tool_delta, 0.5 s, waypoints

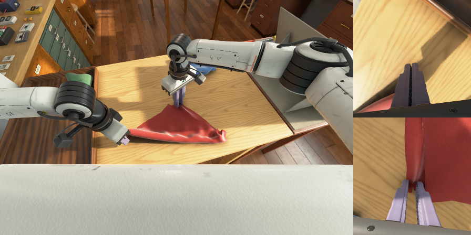R 9 492 364, 0 100 0, -75 0 -67, 15. L -194 475 177, 2 100 4, -84 0 54, 2. Base. Head 0 60. Camera 505, 0 87 50, 100 0 0

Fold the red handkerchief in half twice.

R502506504500500500490 L500500500500500500498 B500500500
